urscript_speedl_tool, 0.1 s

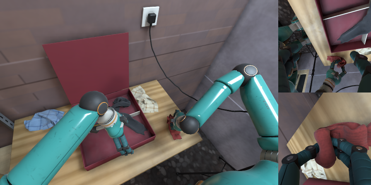R 251 654 380, 8 82 56, -13 57 -81, 11, tips 0 -13 143, 12 14 145, -12 15 146. L -6 515 220, 37 93 5, -14 0 99, 110, tips 0 64 146, 12 -63 147, -12 -63 147. Base. Camera 1447, 6 75 65, 100 -8 0

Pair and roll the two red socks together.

speedl(in_tool([0.001, 0.013, -0.034, 0.47, -0.12, -0.11]), a=5) # right
rq_move(255) # right
set_thumb([0.000, 0.016, 0.004]) # right
set_index([0.000, 0.000, 0.000]) # right
set_middle([0.000, 0.000, 0.000]) # right
speedl(in_tool([0.000, 0.000, 0.000, 0.00, 0.00, 0.00]), a=5) # left
rq_move(33) # left
set_thumb([0.000, 0.000, 0.000]) # left
set_index([0.000, 0.000, 0.000]) # left
set_middle([0.000, 0.000, 0.000]) # left
set_base([0.000, 0.000, 0.00])
